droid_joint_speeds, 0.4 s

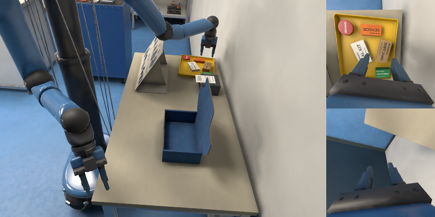R joints -11 18 86 -8 -70 14, 664 -127 1032, 57 -2 -82, 3 100 0, 44. L joints 88 32 65 -7 -87 -134, 74 798 1002, -11 17 -98, 72 69 4, 62. Torso joints 840. Base. Camera 1038 -158 1677, -62 41 -67, 51 86 6

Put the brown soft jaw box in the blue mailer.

[0.01, 0.00, 0.00, 0.01, 0.00, -0.01, 0.54, -0.11, 0.05, -0.44, -0.14, 0.40, 0.09, 0.34, 0.000, 0.000, 0.000, 0.000]
